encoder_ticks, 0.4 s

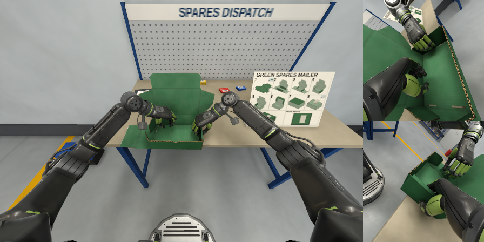R joints 59 31 -54 78 94 -82 -61, 503 -103 36, -1 3 -100, -14 99 4, 5, tips 16 42 121, 21 62 124, 4 60 124, -12 61 122, -27 63 109. L joints 50 29 -42 97 67 -75 -29, 524 76 76, 17 -2 -98, -30 95 -7, 20, tips 16 -33 122, 21 -66 124, 4 -70 124, -13 -72 122, -27 -74 110. Torso joints 441. Base. Head 0 45. Camera 106 0 532, 70 0 -71, 0 -100 0
2715,2395,1437,2937,3113,1114,1355,5,16,42,121,21,62,124,4,60,124,-12,61,122,-27,63,109,2621,2382,1568,3152,2811,1199,1717,20,16,-33,122,21,-66,124,4,-70,124,-13,-72,122,-27,-74,110,441,0,0,2048,2048,2561

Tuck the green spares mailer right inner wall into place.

2715,2395,1437,2937,3113,1114,1355,8,16,37,124,21,61,124,4,60,125,-12,58,122,-27,60,109,2642,2403,1583,3095,2941,1177,1446,35,15,-22,125,21,-72,125,4,-72,125,-13,-72,122,-27,-74,110,441,0,0,2048,2047,2561
